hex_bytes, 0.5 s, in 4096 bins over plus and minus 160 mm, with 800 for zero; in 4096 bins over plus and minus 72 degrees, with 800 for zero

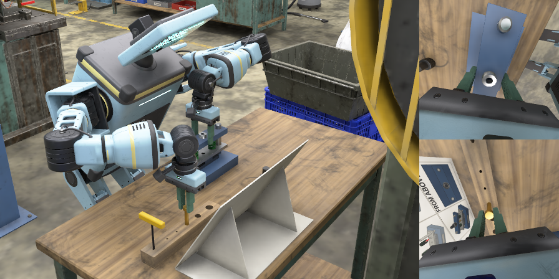R -73 837 1210, 0 100 0, -79 0 62, 19. L -29 808 1575, 0 100 0, -79 0 61, 54. Base. Camera 940, 0 46 89, 100 1 0

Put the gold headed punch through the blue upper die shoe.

800800800800800800E9F7F88018097FD7F7801588800800800
